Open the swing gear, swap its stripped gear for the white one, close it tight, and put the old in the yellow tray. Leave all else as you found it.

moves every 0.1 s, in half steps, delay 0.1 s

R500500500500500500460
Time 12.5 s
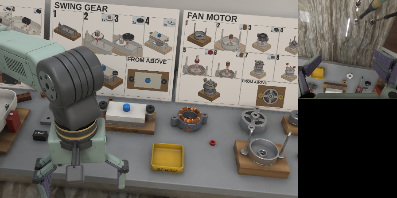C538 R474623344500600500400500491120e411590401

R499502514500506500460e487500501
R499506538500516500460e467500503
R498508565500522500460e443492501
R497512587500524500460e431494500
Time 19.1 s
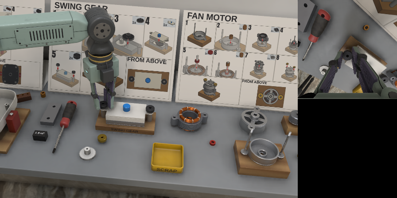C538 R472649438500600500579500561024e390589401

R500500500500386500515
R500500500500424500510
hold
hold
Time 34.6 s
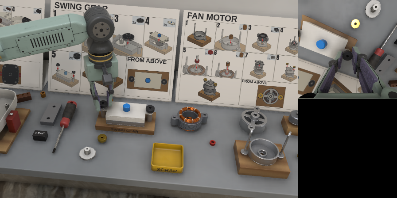C538 R472649438500600500410500457024e389600404

R500500500500376500500
R500500500500376500500
R499500498500378500500
R499500498500376500500
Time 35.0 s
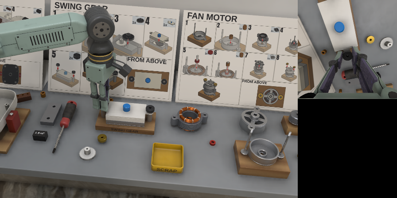C538 R472648438500600500477500403024e389596403

R499500498500378500500
R499500498500378500500
R499500498500376500500
R499500498500374500500
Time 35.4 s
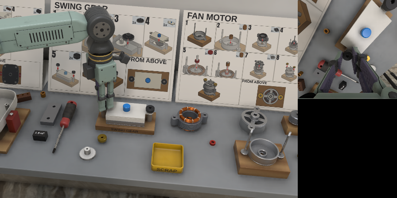C538 R472648439500600500562500421024e389592402

R499500498500376500500e502494499
R499500498500378500500
R501500497500378500500e501494497
R501500497500376500500e499508503
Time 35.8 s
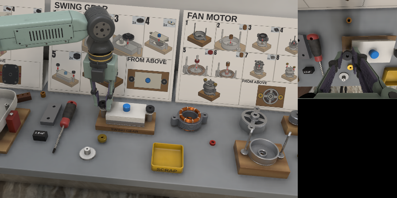C538 R472648439500600500600500500024e390589401

R501500497499378498500
R501500497499376498500e500496500
R502500499500376500500e498504501
R502500499500386500514
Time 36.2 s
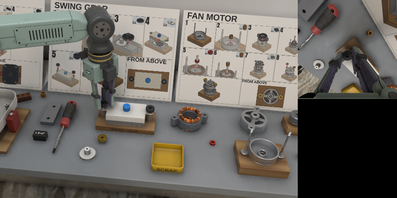C538 R472648438500600500562500578024e390589401

R502500499500428500510
R500500500500470500500
hold
hold
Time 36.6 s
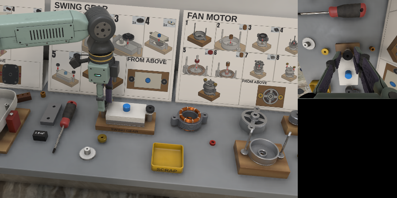C538 R472648438499600500512500599034e390588401

hold
hold
hold
R500500500500550500500
R500500500500600500500
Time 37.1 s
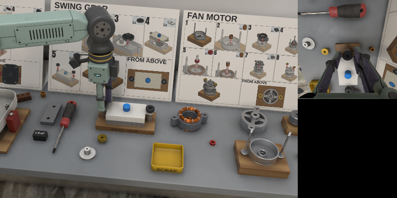C538 R472648438500600500515500599034e390588401

R500500500500620500500
R500500500500622500500
R500500500500622500500
R500502500500624500500
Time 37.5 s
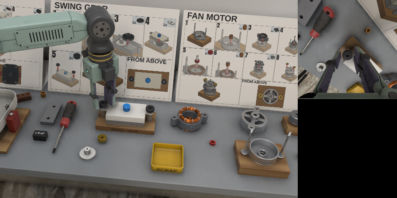C538 R472648438500600500585500552034e389592402

R500500500500622500500e500526507
R500500500500624500500
R500500500500624500500
R500500500500624500500
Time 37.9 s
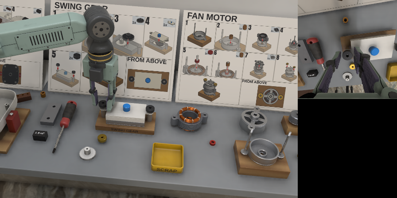C538 R472648438500600500594500466034e389597404

R500500500500622500500
R500502500500622500500
R500502500500626500500
R500500500500624500500
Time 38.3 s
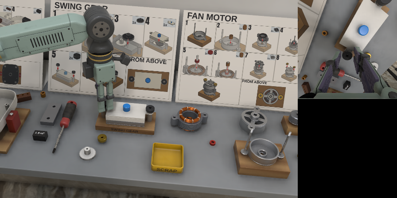C538 R472648438500600500533500406034e389601404

R500500500500624500500
R500500500500624500500
R500500500500624500500
R500500500502624499500
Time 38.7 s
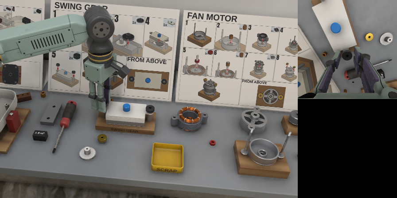C538 R472648438500600500446500416034e389603405

R500500500500622500500
R500500500500624500500e499492498
R502500499500624500500
R500500500500622500500
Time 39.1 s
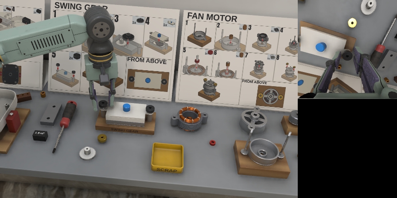C538 R472648438500600500401500488034e390604405

R500500500500626500500
R500500500500616500481
R500500500500576500500
R500500500500524500500
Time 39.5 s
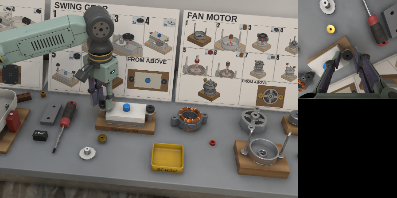C538 R472648438500600500426500567033e390605405

R500500500500456500500
R500500500500406500500
R500500500500382500500
R500500500500376500500
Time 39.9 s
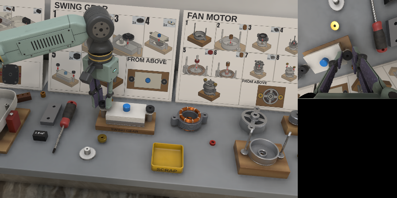C538 R472648438500600500406500534024e390604405

R500500500500374500500
R500500500500376500500
R500500500500376500500
R500500500500376500500
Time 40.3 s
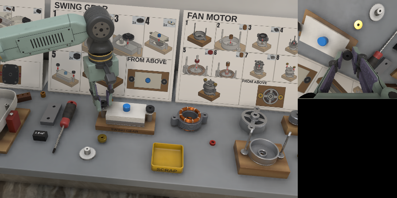C538 R472648438500600500415500448024e389601405

R500500500500374500500
R499500498500378500500
R499500498500374500500
R499500498500376500500
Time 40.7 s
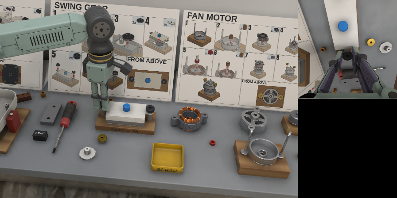C538 R472648439500600501488501401024e389598404

R499500498500374500500
R499500498500376500500
R499500498500378500500
R499500498500378500500
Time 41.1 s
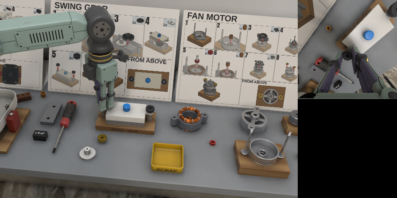C538 R472648439500600500571500429024e389594403

R499500498500376500500
R499500498500378500500
R502500499500376500500e501494497
R502500499500376500500e498506501
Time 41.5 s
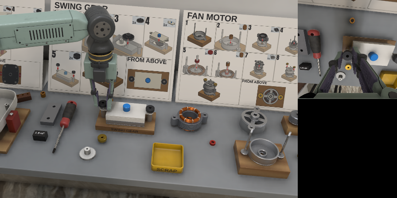C538 R472648439500600500599500510024e390589401

R500500500500374500500
R500498500500376500500e497500499
R500496500500376500500e498504501
R500494500500386500500
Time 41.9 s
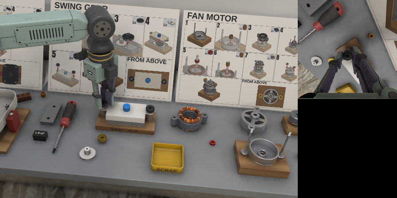C538 R472648438500600500553500585024e390589401

R500494500500426500500
hold
hold
R500502500500500500500
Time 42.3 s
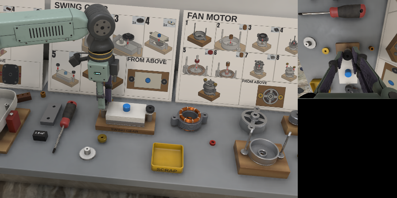C538 R472647438500600500512500599024e390587400

hold
R500500500
R500498500
R500492500
R498486504500508500500
R485486527500544500500
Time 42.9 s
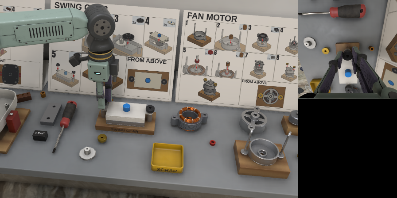C538 R472647438500600500512500599024e390587400

R473490553500582500500
R462498570500602500500
R457508578500608500500
R465536564500608500500
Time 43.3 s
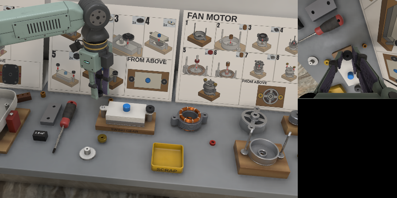C538 R467644448500600500558500581024e390591402

R476566546503610501500
R490576522503610501500
R497564506502602499500
R500546500502566499500
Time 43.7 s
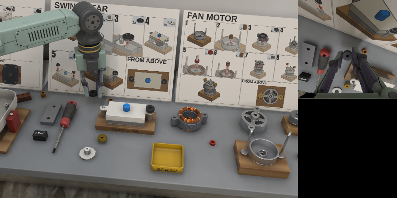C538 R462655458500600500598500517024e389600404

R500528500502524499500
R500516500500504500500
R500510500
hold
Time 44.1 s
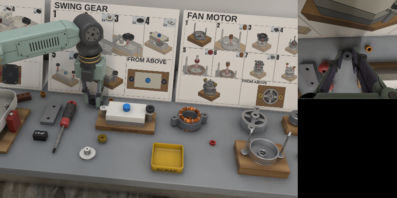C538 R462662458500600500599500488024e388604405

R500502500500500500514
R500500500500500500513
hold
hold
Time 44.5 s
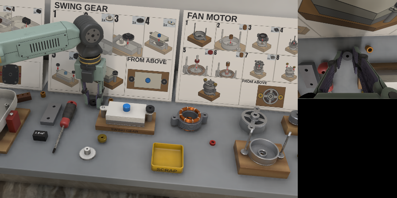C538 R462663458500600500599500488030e388604405

hold
hold
R500488500
R500476500500508500503
R500460500500546500500
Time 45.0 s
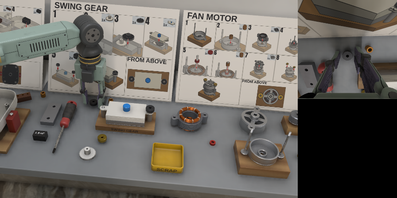C538 R462662458500600500599500488037e388604405

R500448500500590500500
R502434499500612500500
R505426497500618500500
R524434489500618500500
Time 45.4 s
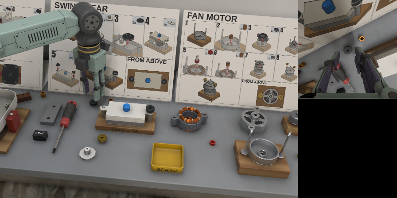C538 R462652458500600500579500439040e389600404

R544450477500618500500
R563472469501618502500
R570492465501616502500
R572502465500616500500
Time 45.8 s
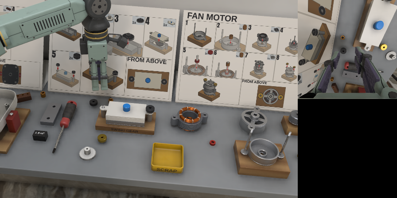C538 R470641454500600500506500400040e396597404

R572502465500616500500
R574500464500618500500
R573500463500616500500
R573500463500618500500
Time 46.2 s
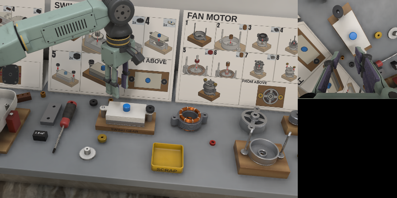C538 R485641446500600500429500429040e407598404

R571500466500616500500
R569502467500616500500
R564504468500618500500
R546510476500618500500
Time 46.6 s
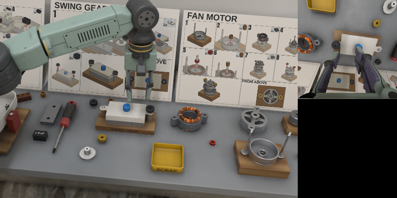C538 R500641439500600500400500507040e420599403

R525512488500608500500
R511508496500568500500
R503502498499528498500
R500500500
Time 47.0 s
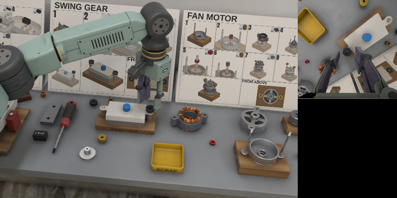C538 R507643435499600500429500571040e426601401

hold
R500502500
R500510500
R500522500
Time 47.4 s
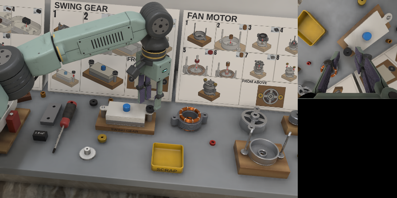C538 R507643435500600500431500572040e425601402

R501526502
R501524502
R500518500
R500510500
